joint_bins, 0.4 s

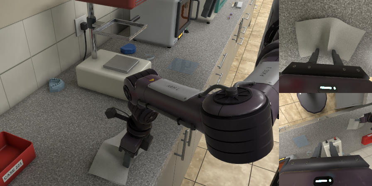R joints 149 44 -98 132 -72 42 -163, 333 -83 343, 18 18 -97, 15 97 21, 26. L joints 99 80 -119 118 -63 -14 -55, 406 346 15, 18 0 -98, -1 -100 0, 44. Torso joints 795. Camera 144 852 647, 35 -74 -57, -90 -43 2

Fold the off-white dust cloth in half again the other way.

128 128 128 128 128 128 128 60 128 127 128 127 127 129 128 70 128
